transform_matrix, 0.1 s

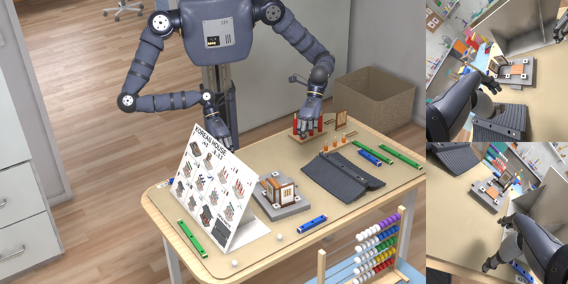R 333 -45 102, 0 0 -100, 96 29 0, 96, tips 15 -12 123, 21 106 124, 4 106 125, -13 107 122, -28 104 102. L 461 254 205, 0 0 -100, -79 62 0, 29, tips 15 -25 125, 24 -69 125, 7 -69 126, -10 -40 66, -21 -39 59. Base. Camera 2047 -252 1263, -83 8 -55, 15 98 -9
right matrix: -0.295 0.956 -0.001 0.333 0.956 0.295 -0.003 -0.045 -0.002 -0.002 -1.000 0.102; gripper: 0.096; thumb: 0.015 -0.012 0.123; index: 0.021 0.106 0.124; middle: 0.004 0.106 0.125; ring: -0.013 0.107 0.122; little: -0.028 0.104 0.102
left matrix: -0.617 -0.787 0.002 0.461 -0.787 0.617 0.001 0.254 -0.002 -0.001 -1.000 0.205; gripper: 0.029; thumb: 0.015 -0.025 0.125; index: 0.024 -0.069 0.125; middle: 0.007 -0.069 0.126; ring: -0.010 -0.040 0.066; little: -0.021 -0.039 0.059
base: 0.000 0.000 0.000

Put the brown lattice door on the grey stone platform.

right matrix: -0.295 0.956 0.000 0.333 0.956 0.295 -0.003 -0.045 -0.003 -0.001 -1.000 0.102
left matrix: -0.516 -0.856 0.002 0.428 -0.856 0.516 -0.001 0.286 0.000 -0.002 -1.000 0.205
